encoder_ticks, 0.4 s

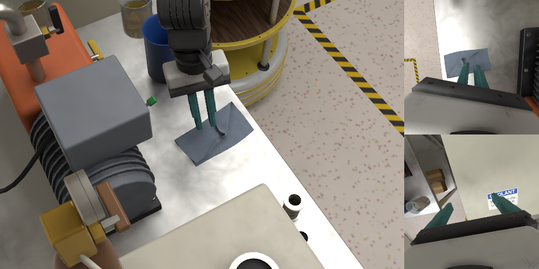R joints -34 21 1 93 -8 71 38, 504 96 260, 0 0 -100, 0 -100 0, 110. L joints 39 49 -23 62 3 53 20, 490 745 54, -3 24 -97, 96 -27 -9, 16. Camera 772 1207 890, -27 -45 -85, -87 49 1
1659,2291,2057,3103,1954,2860,2480,110,2496,2604,1784,2758,2079,2653,2280,16

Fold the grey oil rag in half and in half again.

1659,2291,2057,3104,1954,2859,2480,110,2448,2549,1782,2936,1971,2445,2127,6
